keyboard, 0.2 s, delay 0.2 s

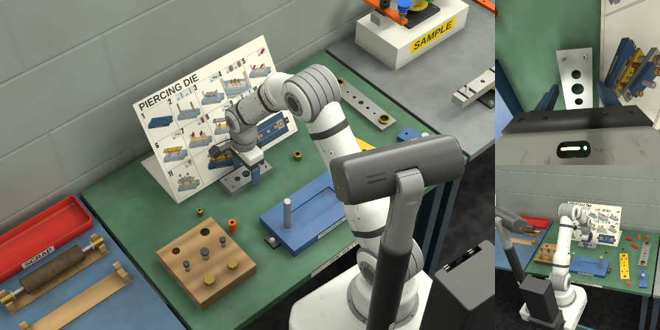R -76 1532 1268, 0 100 0, -60 0 80, 74. Base. Camera 1556, -4 76 65, 100 5 0

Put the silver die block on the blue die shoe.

> x27
